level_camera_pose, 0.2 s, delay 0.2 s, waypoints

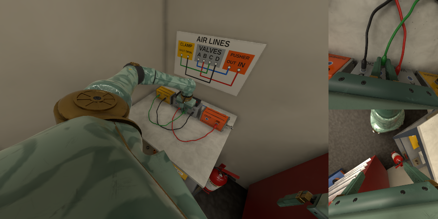R 364 402 -17, 0 100 0, -52 0 85, 110. L 135 532 517, 3 100 4, -77 0 64, 14. Base. Head 59 45. Camera 587, 0 70 71, 100 0 0
R591600246500600500448500585110 L534633379503600504423500564014 B500500500 E500500

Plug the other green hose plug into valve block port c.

L536633381503600504424500565000
